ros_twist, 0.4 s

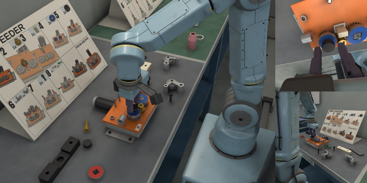R 351 222 92, 0 0 -100, -6 -100 0, 32. Camera 63 773 698, 33 -68 -66, -91 -41 -3

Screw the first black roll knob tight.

twist: {linear: {x: -0.025, y: -0.009, z: 0.000}, angular: {x: 0.00, y: 0.00, z: 1.86}}
gripper: {position: 0.032}
